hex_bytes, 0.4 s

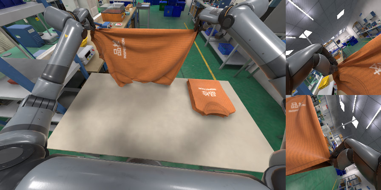R 303 192 618, 6 76 65, -66 -46 59, 0, tips 15 41 122, 24 49 124, 6 51 124, -13 47 121. L -296 195 668, 6 76 65, -6 65 -75, 0, tips 17 -34 123, 24 -48 124, 6 -50 125, -13 -48 121. Base. Head 5 52. Camera 658, 0 79 61, 100 0 0

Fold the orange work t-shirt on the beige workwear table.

A3C59786D8C78CB7E9FFF8008008008008008008008008008008008007F2B4F8476E28087FBFFF800800800800800800800800800800800800800800800800800
